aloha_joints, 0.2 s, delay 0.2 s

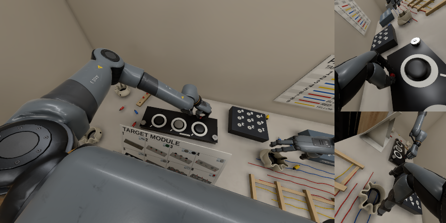R joints 45 103 -91 85 -24 64 53, 392 -469 133, 0 0 -100, 8 100 0, 96, tips 17 -13 122, 29 102 125, 6 107 125, -13 40 67. L joints 77 36 -103 98 66 -22 18, 510 -77 61, 0 0 -100, -28 96 0, 0, tips 17 -35 123, 24 -57 125, 6 -45 64, -14 -43 56. Torso joints 721. Base. Head 17 57. Camera 117 20 662, 52 16 -84, 29 -96 0
[1.343, 0.630, -1.801, 1.705, 1.145, -0.376, 0.306, 0.00, 0.017, -0.035, 0.123, 0.024, -0.057, 0.125, 0.006, -0.045, 0.064, -0.014, -0.043, 0.056, 0.791, 1.795, -1.586, 1.479, -0.426, 1.117, 0.923, 1.00, 0.017, -0.013, 0.122, 0.029, 0.102, 0.125, 0.006, 0.107, 0.125, -0.013, 0.040, 0.067, 0.721, 0.000, 0.000, 0.000, 0.299, 1.000]

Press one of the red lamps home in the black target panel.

[1.337, 0.626, -1.802, 1.697, 1.142, -0.372, 0.304, 0.00, 0.022, -0.052, 0.117, 0.023, -0.039, 0.117, 0.006, -0.045, 0.064, -0.013, -0.043, 0.056, 0.791, 1.794, -1.586, 1.478, -0.426, 1.118, 0.923, 1.00, 0.017, -0.013, 0.122, 0.030, 0.106, 0.123, 0.006, 0.107, 0.125, -0.013, 0.040, 0.066, 0.721, 0.000, 0.000, 0.001, 0.299, 1.000]
